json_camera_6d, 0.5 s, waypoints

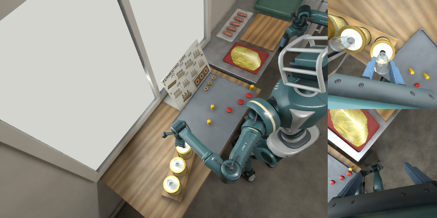R 792 -424 1371, 16 47 87, 93 -37 3, 110. L 104 186 1234, 16 48 86, 17 -88 45, 33. Base. Camera 1400, -16 -47 -87
{"right": {"position": [0.792, -0.424, 1.371], "rotation": [-0.333, -0.800, 0.499, 0.929, -0.369, 0.029], "gripper": 0.110}, "left": {"position": [0.104, 0.186, 1.234], "rotation": [-0.971, -0.076, 0.225, 0.172, -0.877, 0.449], "gripper": 0.033}, "base": [0.000, 0.000, 0.000]}

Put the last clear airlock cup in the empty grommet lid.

{"right": {"position": [0.792, -0.424, 1.371], "rotation": [-0.333, -0.800, 0.499, 0.929, -0.369, 0.029], "gripper": 0.110}, "left": {"position": [0.107, 0.191, 1.244], "rotation": [-0.971, -0.075, 0.225, 0.172, -0.877, 0.449], "gripper": 0.023}, "base": [0.000, 0.000, 0.000]}
